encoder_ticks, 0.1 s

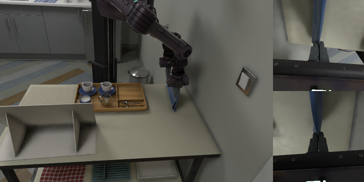R joints 78 26 -117 84 -50 -11 22, 482 -109 113, 10 7 -99, 81 58 12, 2. L joints -2 6 -25 99 -68 -92 -141, 356 66 113, 10 7 -99, -81 -57 -13, 2. Torso joints 940. Base. Camera 701 -1008 758, -38 72 -58, 86 51 7
2931,2344,720,3008,1474,1921,2300,2,2024,2116,1764,3175,1271,1001,444,2,940,0,0,2048

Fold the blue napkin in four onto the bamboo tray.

2928,2372,697,3042,1522,1896,2293,1,2049,2172,1679,3177,1303,1035,503,1,940,0,0,2048
